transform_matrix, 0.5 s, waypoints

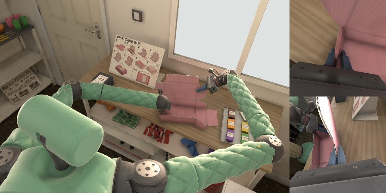R 823 -502 167, 6 77 -64, 100 -8 0, 3. L 765 -282 44, 58 -2 -82, -6 -100 -1, 21. Base. Camera -230 -281 1136, 70 8 -71, 10 -99 -1
right matrix: 0.049 0.997 0.059 0.823 0.634 -0.077 0.770 -0.502 0.772 0.000 -0.636 0.167; gripper: 0.003
left matrix: 0.815 -0.059 0.577 0.765 -0.056 -0.998 -0.023 -0.282 0.577 -0.013 -0.816 0.044; gripper: 0.021
base: 0.000 0.000 0.000

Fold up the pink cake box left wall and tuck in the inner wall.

right matrix: 0.059 0.997 0.050 0.822 0.635 -0.076 0.769 -0.500 0.770 -0.014 -0.638 0.161; gripper: 0.000
left matrix: 0.819 -0.049 0.572 0.763 -0.041 -0.999 -0.027 -0.275 0.572 -0.001 -0.820 0.036; gripper: 0.009
base: 0.000 0.000 0.001
